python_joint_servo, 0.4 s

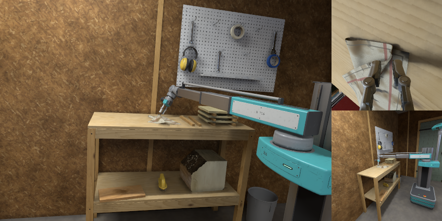R joints 75 249 277 29 -91 -7, 399 -942 918, 47 15 -87, -81 -33 -49, 16. Torso joints 588. Camera 760 760 1242, -22 -96 -17, -97 21 8
arm.servo_j([1.311, 0.249, 0.277, 0.511, -1.596, -0.116])
arm.gripper.move(0.016)
torso.move(0.588)

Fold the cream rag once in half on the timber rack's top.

arm.servo_j([1.292, 0.229, 0.256, 0.661, -1.588, 0.045])
arm.gripper.move(0.021)
